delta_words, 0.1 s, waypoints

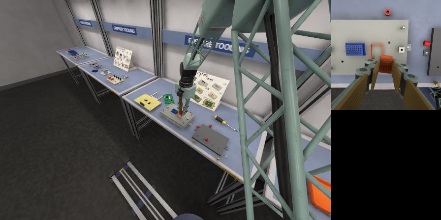R 134 605 634, 0 100 -1, 65 -1 -76, 29. Camera 1590, 0 68 73, 100 0 0

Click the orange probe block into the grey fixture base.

R down 10 away 20 tipaway 1 ccw 7 close 9
